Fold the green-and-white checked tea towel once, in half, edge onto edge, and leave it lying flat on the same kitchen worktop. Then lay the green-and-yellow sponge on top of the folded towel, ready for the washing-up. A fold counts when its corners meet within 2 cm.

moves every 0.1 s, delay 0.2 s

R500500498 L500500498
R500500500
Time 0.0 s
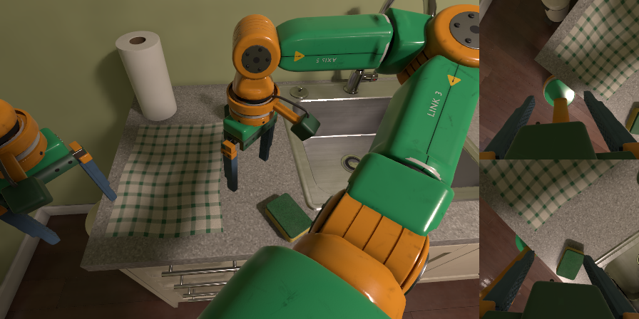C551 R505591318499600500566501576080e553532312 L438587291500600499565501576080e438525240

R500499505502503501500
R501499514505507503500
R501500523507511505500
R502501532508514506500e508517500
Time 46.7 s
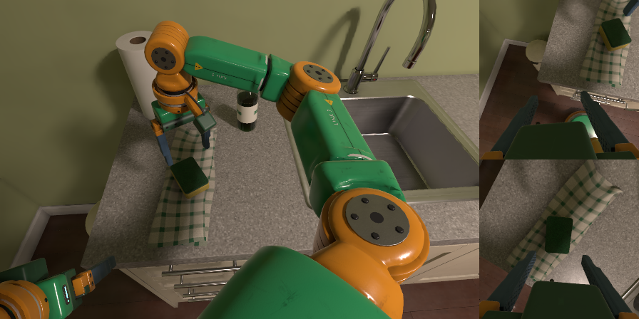C551 R473598335492600506583503555074e523553324 L438597276481587546593501538070e413544213

hold
hold
hold
hold
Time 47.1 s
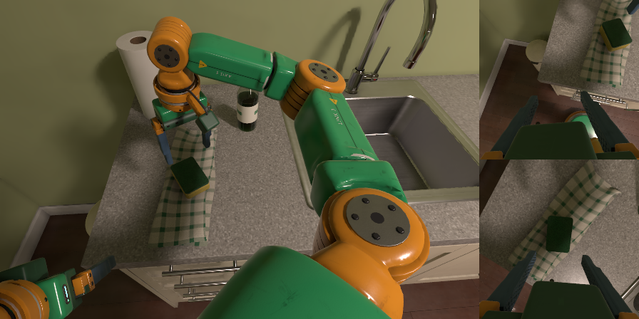C551 R473597334492599506583504555074e525553324 L438597276481587546593501538070e413544213

hold
hold
hold
hold
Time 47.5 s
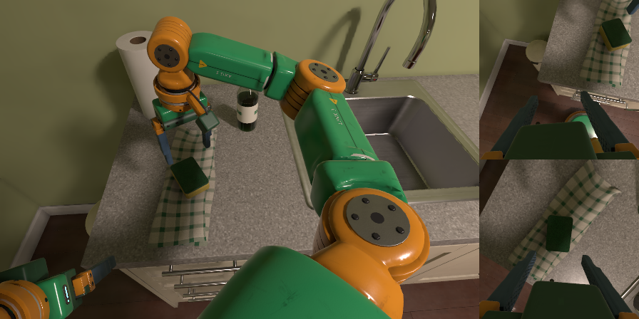C551 R473597334492599506583504555074e524553324 L438597276480587546593501538070e413544213

hold
hold
hold
hold
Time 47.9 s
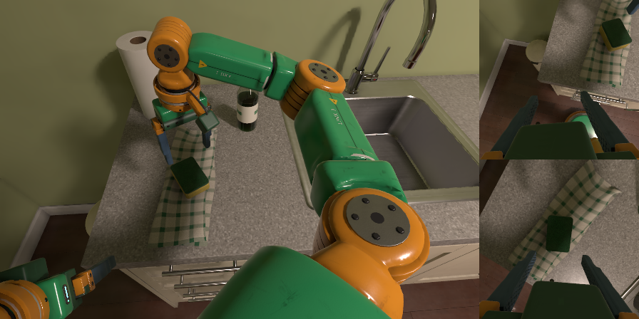C551 R473597334492599506583504555074e524553324 L438597276480587546593501538070e413544213

done
